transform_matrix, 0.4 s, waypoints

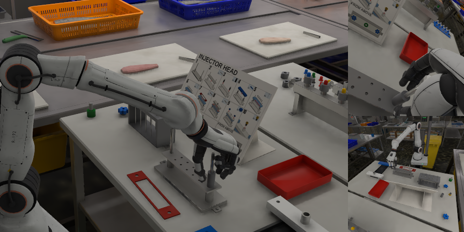R 557 -274 961, 1 2 -100, 96 -27 1, 44, tips 21 33 177, 34 99 178, 9 98 178, -14 57 90, -31 57 81. Base. Camera -425 -1088 1811, 62 63 -46, 72 -69 4
matrix: 0.267 0.963 0.015 0.557 0.963 -0.268 0.017 -0.274 0.021 0.010 -1.000 0.961; gripper: 0.044; thumb: 0.021 0.033 0.177; index: 0.034 0.099 0.178; middle: 0.009 0.098 0.178; ring: -0.014 0.057 0.090; little: -0.031 0.057 0.081
base: 0.000 0.000 0.000

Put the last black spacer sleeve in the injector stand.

matrix: 0.267 0.963 0.015 0.557 0.963 -0.268 0.017 -0.275 0.021 0.010 -1.000 0.962; thumb: 0.022 0.034 0.177; middle: 0.009 0.099 0.178; ring: -0.014 0.057 0.093; little: -0.031 0.056 0.084
